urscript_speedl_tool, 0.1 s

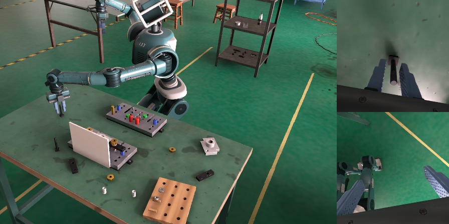R -417 737 2071, 0 100 0, -34 0 94, 110. L -537 962 1390, 0 100 1, 81 -1 58, 26. Base. Camera 1003, 3 56 83, 100 -5 0

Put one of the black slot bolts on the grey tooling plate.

speedl(in_tool([0.000, 0.000, 0.000, 0.00, 0.00, 0.00]), a=5) # right
rq_move(0) # right
speedl(in_tool([0.000, 0.000, 0.000, 0.00, 0.00, 0.00]), a=5) # left
rq_move(254) # left
set_base([0.000, 0.000, 0.00])
